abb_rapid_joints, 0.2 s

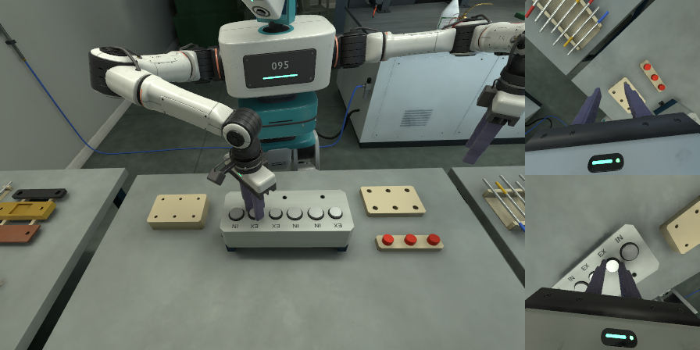R joints 112 28 -114 99 -72 75 -61, 458 -114 135, 0 0 -100, -82 -57 0, 28. L joints 111 75 -94 96 -83 106 -107, 417 445 228, 0 0 -100, 78 -63 0, 55. Torso joints 341. Base. Camera 858 -93 664, -71 1 -71, 9 99 -7
T_ROB_R: MoveAbsJ [112.5,27.6,-113.9,98.7,-71.7,74.9,-60.6], vmax, fine, tool0;
T_ROB_R: g_MoveTo 28.5;
T_ROB_L: MoveAbsJ [111.2,74.8,-93.6,96.2,-82.5,106.2,-106.7], vmax, fine, tool0;
T_ROB_L: g_MoveTo 55.4;
Set_torso [341.1];
Set_base [0.0,0.0,0.0];

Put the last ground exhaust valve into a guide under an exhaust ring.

T_ROB_R: MoveAbsJ [112.6,27.6,-113.8,98.6,-71.6,75.1,-60.7], vmax, fine, tool0;
T_ROB_R: g_MoveTo 55.5;
T_ROB_L: MoveAbsJ [109.2,72.7,-94.0,97.1,-82.5,103.6,-104.9], vmax, fine, tool0;
T_ROB_L: g_MoveTo 42.4;
